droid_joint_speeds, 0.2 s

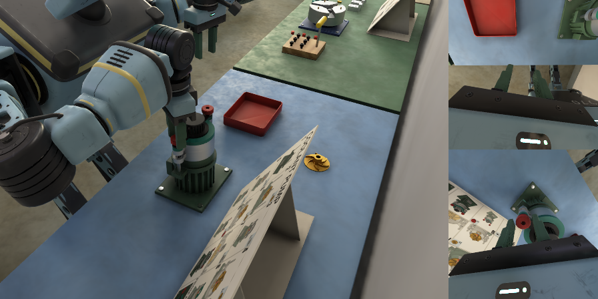R joints 130 30 -78 114 -75 102 -148, 415 -93 200, 1 0 -100, -82 57 -1, 37. L joints 135 52 -65 135 124 -108 -102, 309 210 252, -1 0 -100, -22 -98 0, 43. Torso joints 368. Base. Camera 793 -615 707, -34 68 -65, 88 47 3

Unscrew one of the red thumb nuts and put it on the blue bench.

[0.05, 0.00, -0.06, 0.00, 0.03, -0.04, 0.99, 0.67, 0.00, 0.00, 0.00, 0.00, 0.00, 0.00, 0.00, 0.61, 0.000, 0.000, 0.000, 0.00]
